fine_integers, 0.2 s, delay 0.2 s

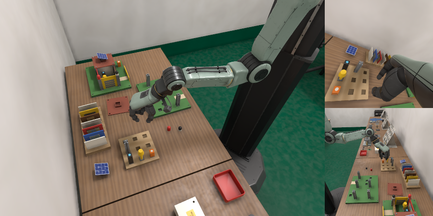R 515 -324 945, -1 0 -100, 53 -85 0, 15, tips 19 32 149, 20 80 150, 8 52 90, -13 48 79. Base. Camera 914 95 1675, -52 -41 -75, -63 78 1
51505,-32409,94549,-30180,-8697,180,1496,1947,3208,14865,2023,8010,15046,821,5218,8956,-1336,4824,7931,0,0,0

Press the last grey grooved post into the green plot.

57595,-32638,94320,-28632,-12926,23,1502,1938,3198,14866,2009,7981,15039,816,5228,8977,-1343,4878,7920,-1,2,-5
